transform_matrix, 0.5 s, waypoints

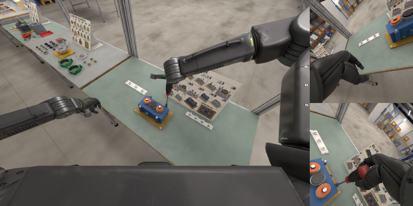R 505 -77 1146, 0 0 -100, 97 -24 0, 24, tips 8 21 104, 21 57 105, 4 56 105, -8 36 47, -18 35 43. L 421 324 1042, 0 0 -100, -99 17 0, 10, tips 13 -24 105, 13 -56 106, 5 -37 62, -9 -34 55, -18 -33 50. Base. Head 0 56. Camera 125 2 1551, 56 0 -83, 0 -100 0
right matrix: 0.243 0.970 -0.004 0.505 0.970 -0.243 -0.003 -0.077 -0.004 -0.003 -1.000 1.146; gripper: 0.024; thumb: 0.008 0.021 0.104; index: 0.021 0.057 0.105; middle: 0.004 0.056 0.105; ring: -0.008 0.036 0.047; little: -0.018 0.035 0.043
left matrix: -0.169 -0.986 -0.002 0.421 -0.986 0.169 0.000 0.324 0.000 0.002 -1.000 1.042; gripper: 0.010; thumb: 0.013 -0.024 0.105; index: 0.013 -0.056 0.106; middle: 0.005 -0.037 0.062; ring: -0.009 -0.034 0.055; little: -0.018 -0.033 0.050
base: 0.000 0.000 0.000
head: 0.000 0.976

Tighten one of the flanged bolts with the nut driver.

right matrix: -0.346 0.938 -0.003 0.504 0.938 0.346 -0.008 -0.077 -0.006 -0.005 -1.000 1.145; gripper: 0.036; thumb: 0.010 0.013 0.104; index: 0.020 0.064 0.105; middle: 0.004 0.064 0.105; ring: -0.009 0.035 0.048; little: -0.018 0.034 0.045
left matrix: -0.169 -0.986 -0.002 0.421 -0.986 0.169 0.000 0.323 0.000 0.002 -1.000 1.042; thumb: 0.013 -0.023 0.105; index: 0.013 -0.055 0.106; middle: 0.005 -0.036 0.062
base: 0.000 0.000 0.001
head: -0.002 0.976
